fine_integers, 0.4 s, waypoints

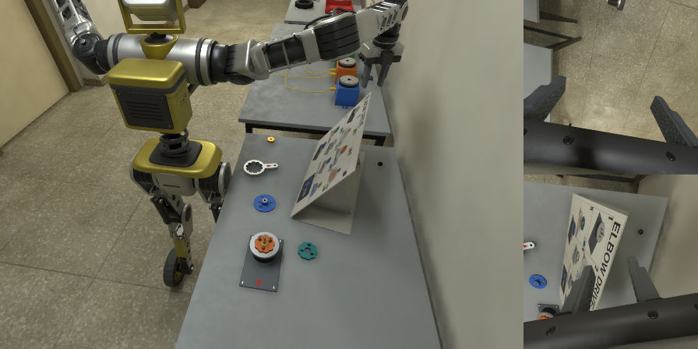R 182 -615 326, 0 1 -100, 33 -95 0, 42. L 304 156 466, 0 0 -100, 0 100 0, 110. Base. Camera -744 -415 786, 70 12 -70, 17 -99 0
18215,-61543,32603,-30932,-5198,-35,4244,30408,15574,46645,-35,31405,-39,11000,0,0,0

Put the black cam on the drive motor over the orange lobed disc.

16129,-69591,29455,-31058,-4387,-37,4244,30437,15546,46640,-34,31410,-23,11000,-7,1,0
